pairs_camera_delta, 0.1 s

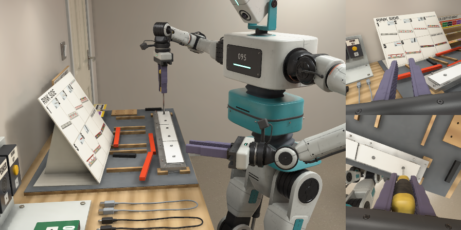R -44 -112 1729, 1 96 28, -29 -26 92, 29. L 54 90 1115, -94 -8 33, 34 -27 90, 24. Base. Camera 531, -1 -96 -28

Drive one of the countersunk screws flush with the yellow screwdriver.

R: position x=+0 y=+2 z=+1 rotation rx=-0.3 ry=-24.9 rz=-7.3 grip=-10 | L: position x=+0 y=+0 z=+0 | base forward=+0 left=+0 turn_left=+0.0
